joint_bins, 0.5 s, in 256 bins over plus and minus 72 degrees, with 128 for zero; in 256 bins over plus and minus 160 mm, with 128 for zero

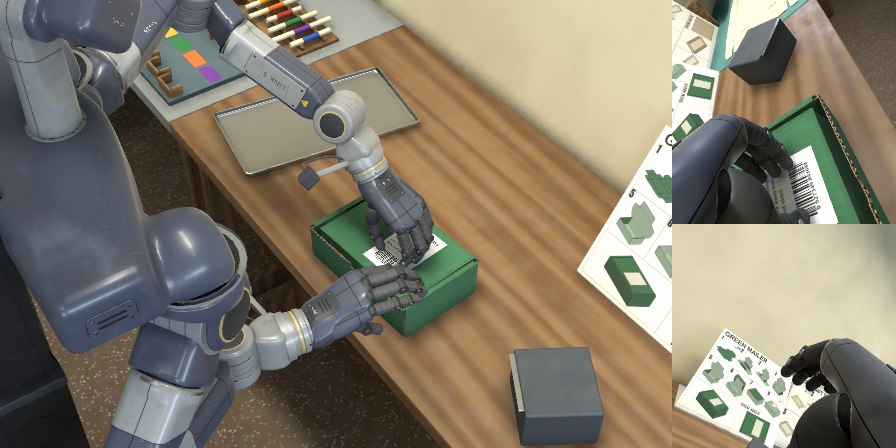R joints -31 -50 -2 137 -98 -42 97, 362 -200 195, 81 -14 -57, 57 -10 82, 80, tips 15 -1 124, 21 94 126, 4 95 126, -13 95 122, -27 95 107. L joints 20 92 -115 84 -69 29 152, 482 -35 84, 4 -1 -100, -21 98 -2, 39, tips 16 -20 124, 21 -73 125, 4 -73 125, -12 -74 121, -27 -75 109. Torso joints 595. Base. Camera -173 -942 1259, 37 61 -70, 84 -55 -3

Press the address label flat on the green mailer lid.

128 128 128 128 128 128 128 213 128 128 128 128 128 128 128 128 128 128 128 128 128 128 128 130 130 131 130 130 131 127 103 126 127 128 128 128 128 128 128 128 128 128 128 128 128 128 128 128 128 128
